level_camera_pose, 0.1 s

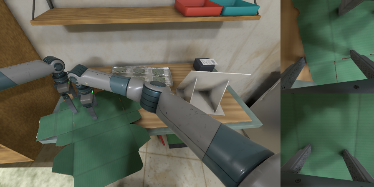R -260 588 428, 0 100 0, 23 0 -97, 90. L -399 585 484, 3 100 -7, 37 -7 -93, 128. Base. Head 0 46. Camera 1435, 0 72 69, 100 0 0
R435647357500600500523500403090 L400646371503600493537493407128 B500500500 E500500

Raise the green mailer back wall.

R435649357500600500522500403090 L400647371503600493536493407128
